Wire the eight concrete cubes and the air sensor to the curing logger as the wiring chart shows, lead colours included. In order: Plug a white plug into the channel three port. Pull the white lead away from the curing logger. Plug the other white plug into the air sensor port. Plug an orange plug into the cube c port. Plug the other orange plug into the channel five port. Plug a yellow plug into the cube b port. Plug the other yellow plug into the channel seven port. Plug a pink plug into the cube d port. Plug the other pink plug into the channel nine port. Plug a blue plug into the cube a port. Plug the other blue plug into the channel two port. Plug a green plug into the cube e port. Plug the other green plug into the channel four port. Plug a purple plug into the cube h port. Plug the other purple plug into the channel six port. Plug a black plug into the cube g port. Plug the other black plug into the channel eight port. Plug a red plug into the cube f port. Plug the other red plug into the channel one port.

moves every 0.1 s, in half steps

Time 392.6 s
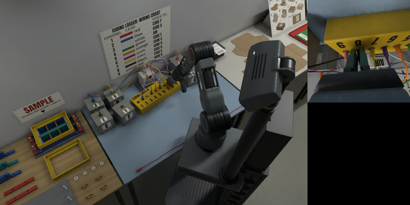C552 R517792525463586536430499429010e548678463

R500516500
hold
hold
R500512500
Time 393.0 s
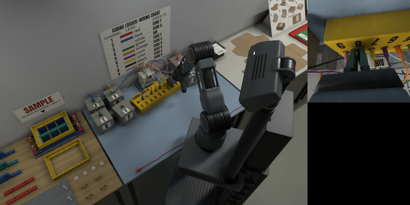C552 R517792525462585536430499429010e548678463

R500508500
R500504500
R500500500
hold
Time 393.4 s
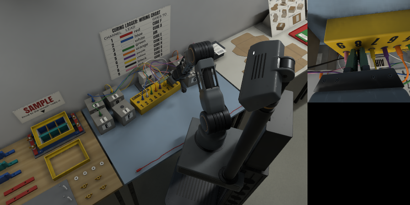C552 R517792525463586535430499429010e548678463

R500498500
hold
R500496500
hold
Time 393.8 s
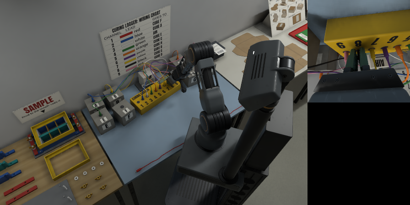C552 R517792525464586535429499429010e548678463

hold
R500498500
R500500500500500500514
R500500500500500500508
hold
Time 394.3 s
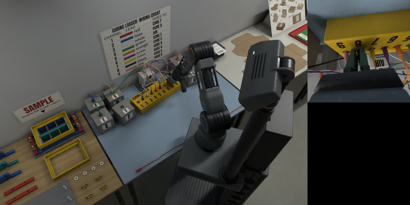C552 R517792525464586535430499429011e548678463

hold
hold
hold
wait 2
R501498498
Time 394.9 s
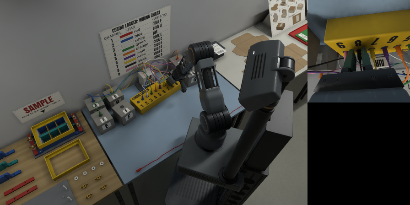C552 R517792525464586535429499429018e548678463

R501496498
R503488497
R508480493
R515468487
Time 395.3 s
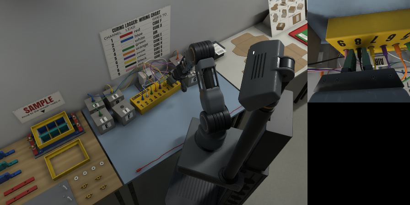C552 R518789525464586535430499429018e549676461

R523460480
R532454468
R540452457499500502500
R530456448497502505500
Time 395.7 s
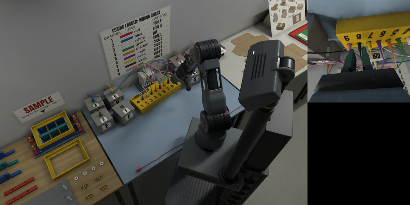C552 R524780518463586535429499429018e554668452

R512462446494504508500
R478470446487506514500
R447478447483508518500
R425486448481510522500
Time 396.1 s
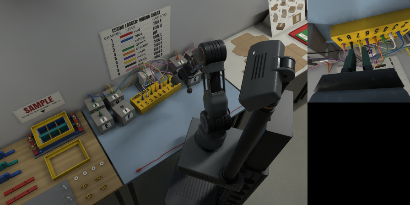C552 R521773507457585531427487433018e555662443

R416492448478510525500
R415494446475510526500
R417496442473510525504
R418496438472510522500
